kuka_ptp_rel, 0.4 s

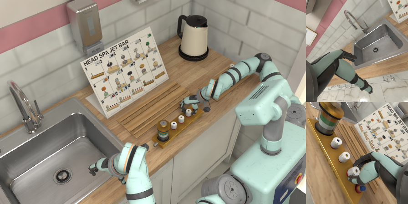R joints 99 58 -72 123 91 -88 97, 482 -56 55, -1 -1 -100, 93 37 -2, 29, tips 14 19 104, 21 60 106, 5 61 105. L joints 133 125 -77 115 136 -125 83, 356 478 272, 0 1 -100, -91 -42 -1, 81, tips 13 10 103, 18 -89 104, 3 -90 105. Torso joints 179. Base. Camera -88 690 1118, 50 -46 -73, -68 -73 -1

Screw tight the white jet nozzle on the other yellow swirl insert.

R: PTP_REL {A1 -11.40, A2 0.83, A3 12.08, A4 -11.56, A5 23.21, A6 13.75, A7 -72.08}
R: GRIP(32.4)
R: SET_thumb({thumb_x -1.0, thumb_y -0.7, thumb_z 0.1})
R: SET_index({index_x 0.0, index_y 2.3, index_z 0.0})
R: SET_middle({middle_x 0.0, middle_y 1.1, middle_z 0.0})
L: PTP_REL {A1 -0.01, A2 -0.02, A3 -0.06, A4 -0.02, A5 -0.07, A6 0.07, A7 -0.05}
